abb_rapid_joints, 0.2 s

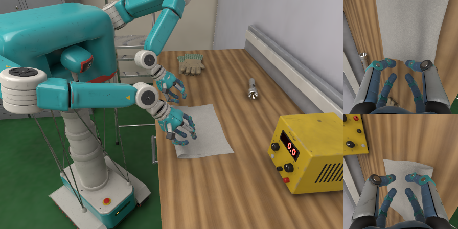R joints 91 19 -88 65 78 -39 -107, 610 76 895, 45 46 -77, -89 11 -45, 32, tips 0 -23 123, 22 0 123, 0 22 123, -22 0 123. L joints 112 45 -121 125 -113 77 14, 436 253 890, 43 44 -79, 9 -89 -44, 31, tips 0 23 123, 22 0 123, 0 -22 123, -22 0 123. Torso joints 402. Camera 935 -406 1413, -51 62 -60, 77 64 0
T_ROB_R: MoveAbsJ [90.9,19.3,-87.8,65.4,78.0,-39.2,-107.3], vmax, fine, tool0;
T_ROB_R: g_MoveTo 31.8;
T_ROB_R: Set_thumb [0.0,-23.1,123.2];
T_ROB_R: Set_index [22.0,0.0,123.0];
T_ROB_R: Set_middle [0.0,22.2,123.1];
T_ROB_R: Set_ring [-22.4,0.0,122.8];
T_ROB_L: MoveAbsJ [112.2,45.4,-121.4,125.3,-113.2,76.7,14.4], vmax, fine, tool0;
T_ROB_L: g_MoveTo 31.3;
T_ROB_L: Set_thumb [0.0,22.7,123.0];
T_ROB_L: Set_index [22.2,0.0,123.0];
T_ROB_L: Set_middle [0.0,-22.0,123.2];
T_ROB_L: Set_ring [-22.3,0.0,122.8];
Set_torso [402.1];

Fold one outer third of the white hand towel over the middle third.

T_ROB_R: MoveAbsJ [91.2,26.9,-89.9,77.7,70.2,-36.2,-97.2], vmax, fine, tool0;
T_ROB_R: g_MoveTo 39.0;
T_ROB_R: Set_thumb [0.0,-26.7,123.2];
T_ROB_R: Set_index [26.6,0.0,123.0];
T_ROB_R: Set_middle [0.0,26.8,123.1];
T_ROB_R: Set_ring [-27.0,0.0,122.8];
T_ROB_L: MoveAbsJ [113.4,46.8,-120.9,122.2,-108.8,72.9,0.9], vmax, fine, tool0;
T_ROB_L: g_MoveTo 39.7;
T_ROB_L: Set_thumb [0.0,27.2,122.9];
T_ROB_L: Set_index [27.2,0.0,123.0];
T_ROB_L: Set_middle [0.0,-27.1,123.2];
T_ROB_L: Set_ring [-27.3,0.0,122.8];
